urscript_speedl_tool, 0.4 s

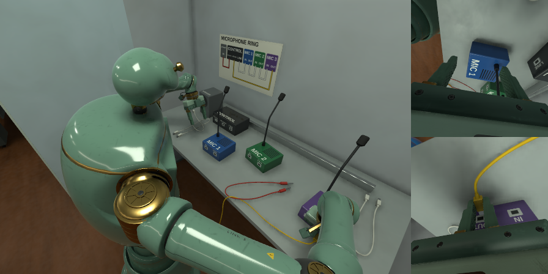R 371 661 300, 14 98 10, -56 0 83, 15. L -49 540 876, 22 94 -26, 76 0 65, 80. Base. Camera 1507, -1 60 80, 100 2 0

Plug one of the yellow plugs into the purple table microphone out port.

speedl(in_tool([-0.031, -0.013, 0.008, -0.01, 0.01, 0.00]), a=5) # right
rq_move(237) # right
speedl(in_tool([0.000, 0.000, 0.000, 0.00, 0.00, 0.00]), a=5) # left
rq_move(70) # left
set_base([0.000, 0.000, 0.000])
